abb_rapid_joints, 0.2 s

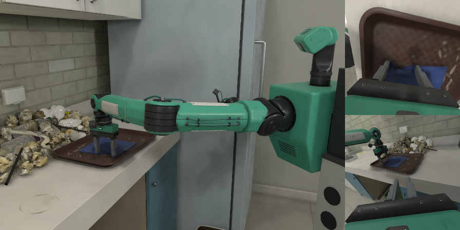R joints 71 1 -80 103 30 -36 -137, 473 322 104, 27 94 -23, 96 -27 0, 20. L joints 24 97 -28 81 -83 87 119, 431 749 19, 1 0 -100, 75 66 1, 68. Torso joints 540. Camera -737 995 481, 87 -41 -25, -43 -90 0
T_ROB_R: MoveAbsJ [70.7,0.7,-79.6,103.0,29.6,-36.0,-137.0], vmax, fine, tool0;
T_ROB_R: g_MoveTo 20.0;
T_ROB_L: MoveAbsJ [23.6,97.3,-27.7,81.1,-82.9,86.7,119.3], vmax, fine, tool0;
T_ROB_L: g_MoveTo 67.8;
Set_torso [540.3];

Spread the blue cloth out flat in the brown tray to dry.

T_ROB_L: MoveAbsJ [23.8,98.3,-29.0,81.5,-81.6,85.4,118.7], vmax, fine, tool0;
T_ROB_L: g_MoveTo 87.8;
